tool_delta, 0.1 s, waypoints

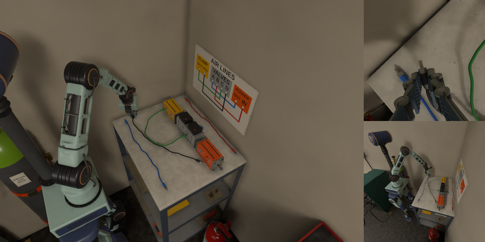R -276 1007 1009, -1 94 33, 100 0 4, 13. Base. Camera 1947, 2 72 69, 100 -2 0

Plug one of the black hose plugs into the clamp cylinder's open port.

R488495487492499524487 B500500500
